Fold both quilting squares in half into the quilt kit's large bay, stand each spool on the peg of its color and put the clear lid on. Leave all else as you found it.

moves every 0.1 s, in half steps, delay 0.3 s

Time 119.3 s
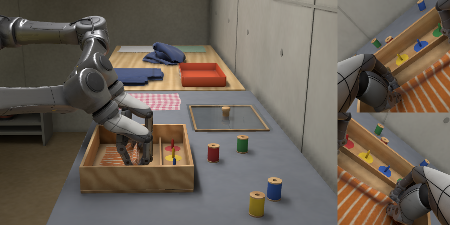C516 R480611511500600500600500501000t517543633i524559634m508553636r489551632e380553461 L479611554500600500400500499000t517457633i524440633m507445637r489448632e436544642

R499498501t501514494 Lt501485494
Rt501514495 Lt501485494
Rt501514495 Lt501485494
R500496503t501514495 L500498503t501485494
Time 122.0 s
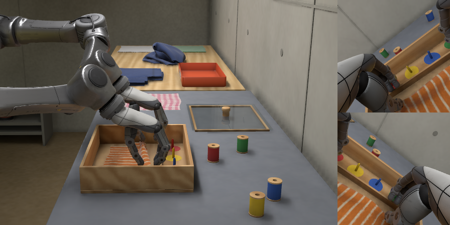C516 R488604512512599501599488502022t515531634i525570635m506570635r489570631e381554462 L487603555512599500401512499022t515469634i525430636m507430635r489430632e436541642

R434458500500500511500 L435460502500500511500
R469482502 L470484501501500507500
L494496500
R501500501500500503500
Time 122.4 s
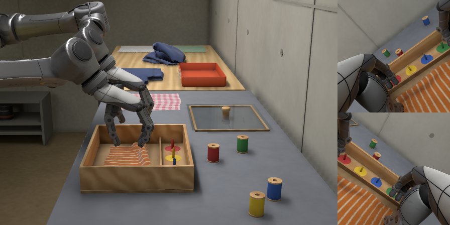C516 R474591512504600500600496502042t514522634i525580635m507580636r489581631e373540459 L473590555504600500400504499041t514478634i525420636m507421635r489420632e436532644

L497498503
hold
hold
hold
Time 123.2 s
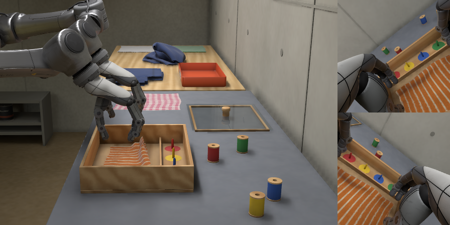C516 R470588512501600500600499502044t514520634i525581635m507581636r489582631e371538459 L469588555501600500400501499044t514479634i525419636m507419635r489418632e436530644

hold
R499494548t500498500i500502500m500502500r500502500 L498496549t500501500i500499500m500499500r500499500
R500492595t499495500i500505500m500505500r500505500 L500492595t499505500i500496500m500495500r500496500
R499490617t499492500i500508500m500508500r500508500 L502490617t499508500i500492500m500492500r500492500e512490608
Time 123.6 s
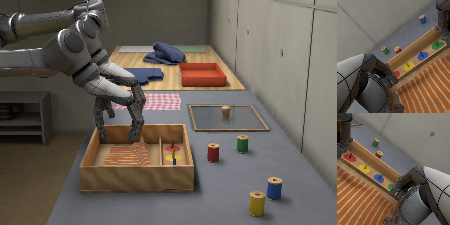C516 R470588512501600500600499502044t514520634i525581635m507581636r489582631e371537459 L469588555501600500400501499044t514479634i525419636m507419635r489418632e436530644

R499490615t498490500i500510500m500510500r500510500 L501492616t498510500i500490500m500490500r500490500e505490606
R498490610i500508500m500508500r500508500 L499490612t499508500i500492500m500492500r500492500e499494606
R498492607500502500500 L498492610t499505500e492494607
R497492609 L499492612e485494606
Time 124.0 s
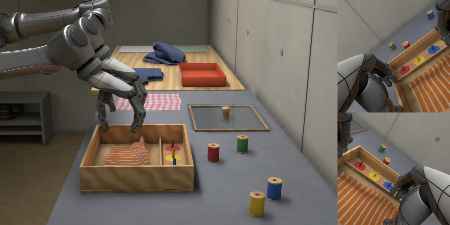C516 R470587528501600500600499502054t513516634i525586635m507586636r489586631e382543462 L469587570501600500400501499053t513484634i525415636m507414635r489414632e438529660

R498490610t500499500 L499492615e480500609
R499490612 L498490613e473496607
R498492610 L499492612e466494603
R497492609 L499492612
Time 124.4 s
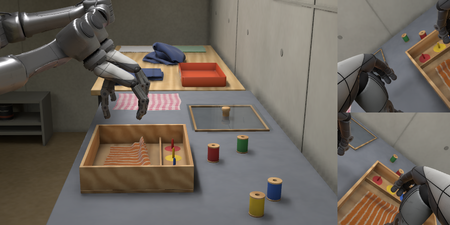C516 R470586551501600500600499500068t512509634i525593635m507594636r489594631e401550473 L469586594501600500400501499068t512491634i525407636m507407635r489406632e436528684

R499490609 L498490610501502501500
R499490609e566496597 L498492610
R498492610e558496597 L499492612500500500500
R497492609e552496603 L499490609
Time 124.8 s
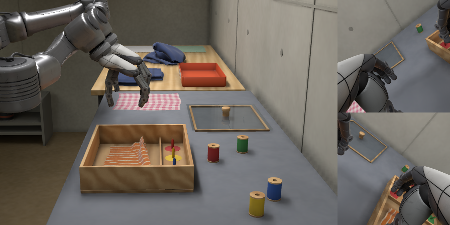C516 R470584575501600500600499501069t512508634i525594635m507594636r489594631e419553491 L470584618501600500400501499069t512492634i525407636m507406635r489406632e429527707

R498492607e545494604 L499490609
R498490607e538474600 L499492609
R497490606501500499500e528460595 L499492606
R497490606 L498492607
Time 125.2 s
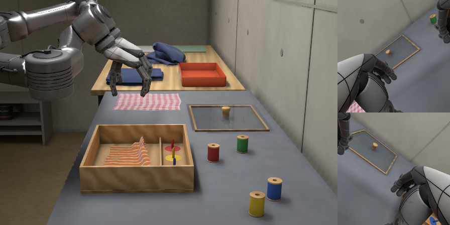C516 R470583599500600499600500501069t512508634i525594635m507594636r489594631e432551512 L470583642501600500400501500069t512492634i525407636m507406635r489406632e415526728

R498492605 L498490607
R499492606e511492603 L498492607
R499490606e504486602 L499490606
R498492605501502499500e497488606 L499490606e427492531
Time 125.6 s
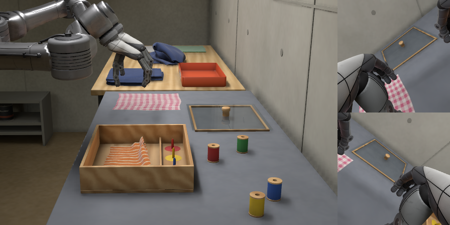C516 R470581623500600499600500500069t512508634i525594635m507594636r489594631e439545535 L470581666501600500400501500069t512492634i525407636m507406635r489406632e398525744

R498492605e491490606 L499490606500502500500e430488526
R499488606e484474602 L499488606
R498490605e476462601 L499492606
R498490605e468472603 L499490606
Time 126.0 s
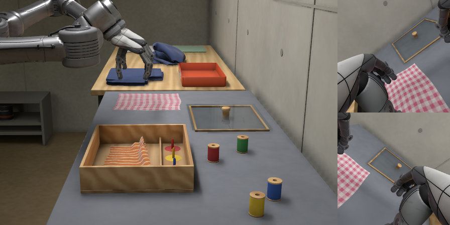C516 R470580647500600499600500500069t512508634i525594635m507594636r489594631e440542558 L470580690501600500400501500069t512492634i525407636m507406635r489406632e380524753

R500492598e464490598 L498492599
R500492558e476498562 L499492559
R500496517e491502520 L500496517
hold
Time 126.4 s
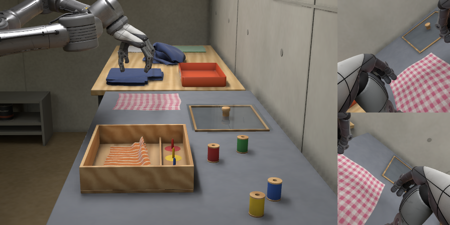C516 R470578670500600499600500499069t512508634i525594635m507594636r489594631e435536582 L471579714500600499400500501069t512492634i525407636m507406635r489406632e366522757

L499496493
hold
hold
R497498497
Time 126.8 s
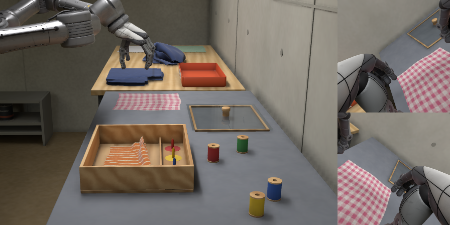C516 R471578678501600499600499499069t512508634i525594635m507594636r489594631e432535589 L471578722500600499400501501069t512492634i525407636m507406635r489406632e363521758

hold
L497498494
hold
hold
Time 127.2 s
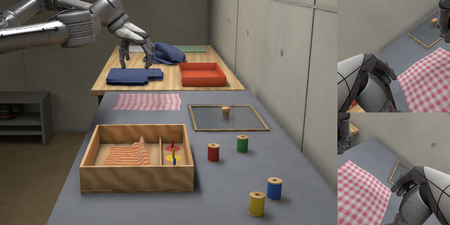C516 R470578679501600500600499500069t512508634i525594635m507594636r489594631e432535589 L471578723501600499400501501069t512492634i525407636m507406635r489406632e363521758

hold
R511536497 L511534497
R524574496 L526572498
R530590496 L533590496
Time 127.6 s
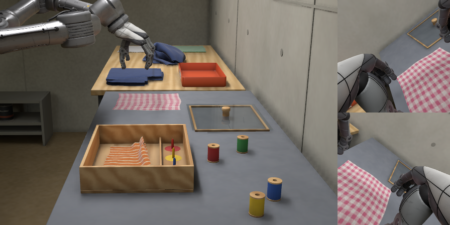C516 R471578678501600500600499499069t512508634i525594635m507594636r489594631e432535589 L471578722501600500400501501069t512492634i525407636m507406635r489406632e363521758

R528588495501502499500e501548504 L531588495501502499500
R524584493 L526584495
R520580495e496540510 L521582496
R511570497e494512511 L514572497
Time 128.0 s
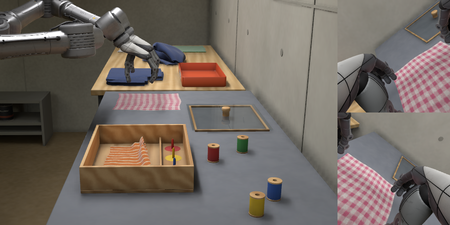C516 R476593678500600499600500499069t512508634i525594635m507594636r489594631e433543589 L477593722500600500400500501069t512492634i525407636m507406635r489406632e369526758

R506558497e494490514 L506560497
R500538497e494490511 L499542499
R499522496e497500511 L497524497
R497510497e496502507 L497510497
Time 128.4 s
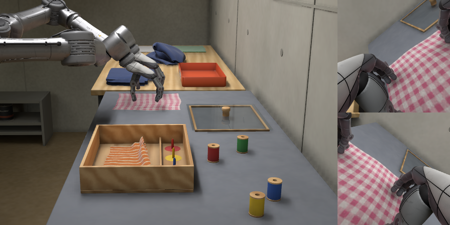C516 R480611678501600500600499499069t512508634i525594635m507594636r489594631e432549590 L481610722500600500400500501069t512492634i525407636m507406635r489406632e376533757

Re497504508
hold
hold
R497502497
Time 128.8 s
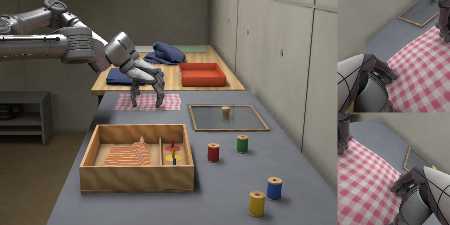C516 R480615678501600500600499499069t512508634i525594635m507594635r489594631e432547591 L481615721501600500400501502069t512491634i525407636m507406635r489406632e378536757

Rt500502500i500498500m500498500r500499500 L500502497t500498500i500501500m500502500r500501500
R500500497t501505500i500495500m500495500r500495500 L501500499t501495500i500504500m500505500r500505500
R503500497i500495500 L503500497m500505500
R506500497t501505500i500495500m500495500r500495500 L504500499i500504500m500505500r500505500
R506500497t501505500i500495500m500495500r500495500 L504500499t501495500i500504500m500505500r500505500
R503500497t501505500i500495500m500495500r500495500 L504502499i500505500m500505500r500505500
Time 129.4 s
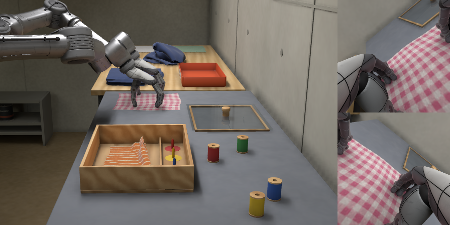C516 R481615678501600500600499499066t512509634i525590635m507592635r489591631e432547591 L481615721501600500400501502066t512490634i525409636m507408635r489409632e378536757

R503500497t501505500i500495500m500495500r500495500 L504502499i500505500m500505500r500505500
R504500499t501505500i500495500m500495500r500495500 L504502499t501495500i500505500m500505500r500505500
R504500499t501505500i500495500m500495500r500495500 L504502499i500505500m500505500r500505500
R504500499t501505500i500495500m500495500r500495500 L504502499t501495500i500506500m500505500r500506500
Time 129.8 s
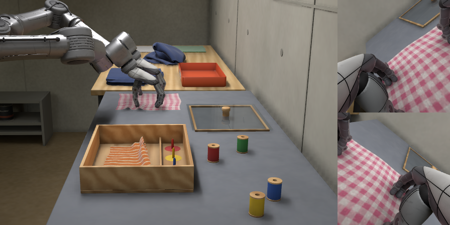C516 R482615677501600500600499499057t512512634i525584635m507587635r489585632e432547592 L483615721501600500400501502059t512489634i525414636m507414635r489415632e379537756

R506500497t501505500i500495500m500495500r500495500 L504502499t501495500i500506500m500505500r500506500
Rt501505500i500495500m500495500r500494500 L504502499t501494500i500506500m500505500r500506500
R503500497t501505500i500495500m500495500r500495500 L503502497i500506500m500505500r500506500
R506500497t501506500i500495500m500495500r500494500 L503502497t501494500i500507500m500505500r500506500
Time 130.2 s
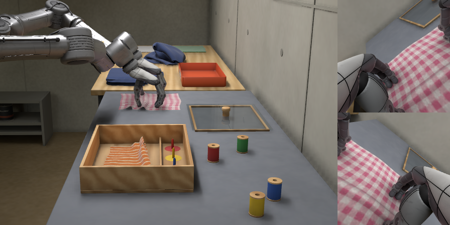C516 R483615678501600500600499499049t513515634i525578635m507582635r489579632e431548592 L484615721501600500400501502051t512487634i525419636m507420635r489422632e380537756

R506500497t501506500i500495500m500495500r500494500 L504502499t501494500i500507499m500505500r500506500
R504500499t501506500i500495500m500495500r500494500 L504502499t501494500i500508499m500505500r500506500
R504500499t501506500i500494500m500495500r500494500 L503502497t501495500i500507499m500505500r500506500
R504500499t501507500i500494500m500495500r500494500 L503502497t501494500m500505500r500506500
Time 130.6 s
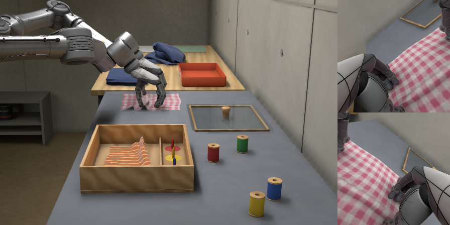C516 R485615677501600500600499499041t513517634i525573636m507576635r489572632e431548592 L485615721501600500400501501041t513482634i525424636m507426635r489430632e381537756

R506500497t501507500i500494500m500495500r500494500 L506502497t501493500i500504500m500505500r500506500
R506502497t501507500i500494500m500495500r500494500 L506502497t501492500i500504500m500505500r500506500
R506502497t501507500i500493500m500495500r500494500 L507502499t502490499i500504500m500505500r500506499
R504502499t501503500i500493500m500495500r500494500 L507502499t502489499i500504500m500505500r500506499
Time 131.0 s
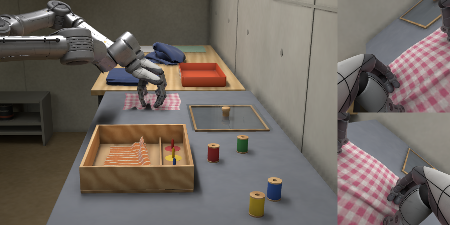C516 R486615678501600500600499499030t514522634i525567636m507569635r489564632e431548593 L486615721501600500400501502033t513481635i525431635m507432635r489437632e382538755

R504502499i500492499m500495500r500494500 L507502499t502489499i500504500m500505500r500506500
R503502497i500492499m500494500r500494500 L506502497i500504500m500505500
R503502497i499493499m500494500 L506502497t502491500i500505500m500505500r500503500
R506502497i499495499m500494500 L506502497t502490500i500505500m500505500
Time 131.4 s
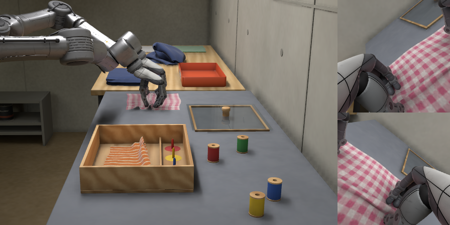C516 R487614677501600500600499499020t514525635i525559636m507563636r489557632e431549593 L488615721500600500400500502023t514477635i525436635m507439635r489445631e383538755

R506502497m500494499 L507502499t502490499i500505500m500506500
R503500497m500494500 L504502499t502487499i500505500m500505500
Rt502516498i499498499m499498499 Lt502487499i500505500
Rt503523496i499495498m499498498 L499500499i500505499
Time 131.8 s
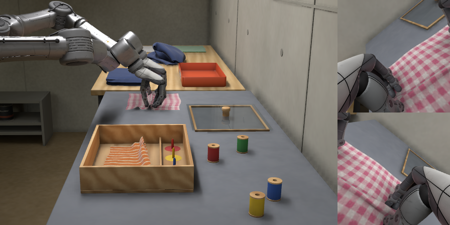C516 R488614678501600500600499499015t514522635i525552635m507556636r489552632e431549594 L489615721500600500400500501014t514474636i525442635m507445636r489448631e384538754

Rt503527493i498492496m499496497 Lt502487499
R499498499t502520494 Lt502489499
Rt501517495 Lt502488499
Rt501517495i497493497m500497499 Lt502489497i499501500m500502499
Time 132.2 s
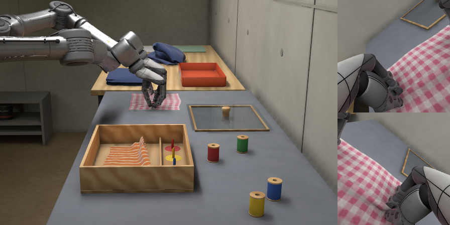C516 R489615677501600500600499499000t516534634i524547633m506551634r489552632e431549594 L489615721500600500400500502001t516465636i526447635m507449636r489449631e385538754

Rt501516495 Lt502482495i498505498m500504498
Rt501517494m500495498 Lt503475491i497510496m499506496
Rt501517494 Lt503473490i497511495m499507496
R499498496t501517494i498491496 Lt503473490i497509496
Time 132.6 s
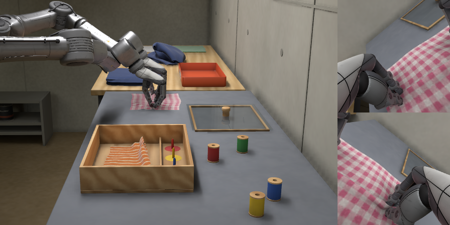C516 R489615677501600500600499499000t516537634i525550634m506551634r489552632e431549594 L489614721501600500400501502000t516463636i526447635m507448636r489449631e384538754

Rt502517494 Lt503474491
R499498496t502518494 Lt503475491
Rt502517494i496492496 Lt503475491
Rt501517494 Lt503475491
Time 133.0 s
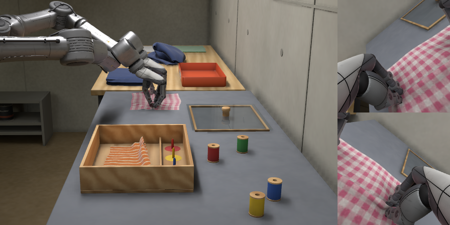C516 R489614677501600500600499499000t516537634i525549634m506550634r489552632e431549594 L490614721501600500400501502000t517461636i526448635m507448636r489449631e384538754

Rt501517494 Lt503475491
Rt501517495 Lt503475491
Rt501517495 Lt503475491
Rt501517495 Lt503475491
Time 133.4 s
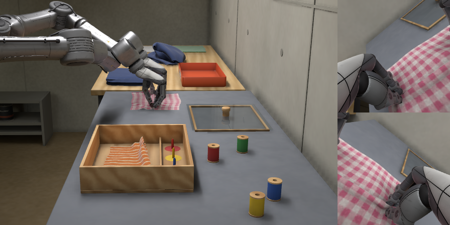C516 R489614677501600500600499499000t516537633i524550634m507550634r489552632e431549593 L490614721501600500400501502000t517460636i525448635m507448636r489449631e384538754

Rt501516494 Lt503475491
R497496497t501516494 L499498499t503476491
R497488497t501516495 L500490497t503476491
R499476499t501516495e497484506 L499476496t503476491e506500497
R499462499t501516495e496466510 L496460496t503476491e501478496
R497452497t501516494e494454508 L496450499t503476491
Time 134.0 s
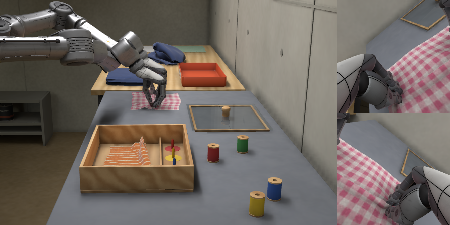C516 R489614677501600500600499499000t517538634i524551635m507551635r489552632e431549593 L490614721501600500400501502000t517460636i525448635m507448636r489449631e384538754

R497448497t501516494 L497446497t503476491
R497454500t501516495 L499456496t503476491
R499474499t501516495 L499474496t503476491
Rt501516495 Lt503476491
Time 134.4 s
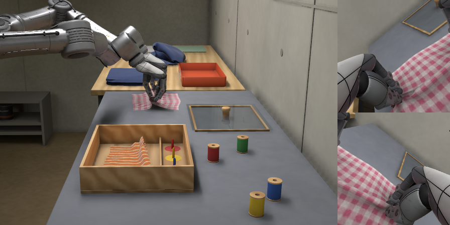C516 R489607677501600500600499498000t517538634i524551635m507551635r489552632e431541593 L490607721501600500400501502000t517460636i525447635m507448636r489449631e383534754

Rt501516494 Lt503476491
Rt501516494 Lt503476491
R497496497t501516494 Lt503476491
Rt501516494 Lt503476491
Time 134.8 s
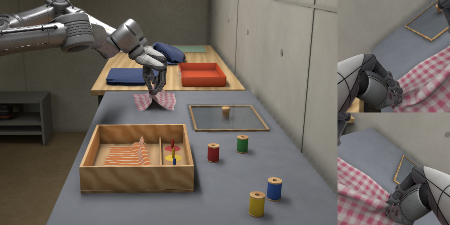C516 R489602677501600500600499499000t517538634i524551635m507551635r489552632e430538593 L490602721501600500400501501000t517460636i525447635m507448636r489449631e382532754

R497496497t501516495 L499496496t503476491
Rt501516495 Lt503476491
Rt501516495 Lt503476491
Rt501516494 Lt503476491
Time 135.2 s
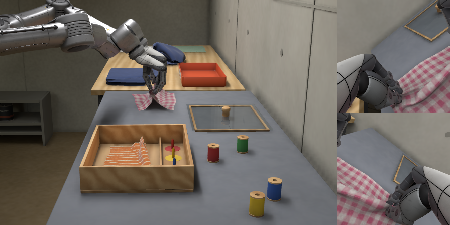C516 R489602677501600500600499499000t517538634i524551635m507551635r489552632e430538593 L490602721501600500400501502000t517460636i525447635m507448636r489449631e382532754

Rt501516494 Lt503476491
Rt501516494 Lt503476491
Rt501516494 Lt503476491
Rt501516494 Lt503476491
R497496497t501516494 L499496496t503476491
R493476476t501516495 L495476477t503476491
R488450447t501516495 L488448450t503476491
R484432432t501516495 L484432432t503476491
R483426428t501516494e515446430 L483428428t503476491e513472490
R484430429t501516494e511446434 L486430430t503476491
